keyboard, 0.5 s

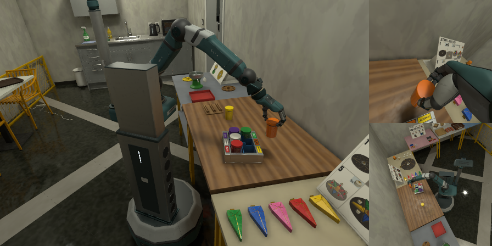R 373 496 841, 18 97 16, 69 -1 -73, 46, tips 15 13 124, 21 74 125, 4 73 125. Base. Camera 691, -3 50 87, 100 6 0

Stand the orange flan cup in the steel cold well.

> a84 f7 w31 e1 x15
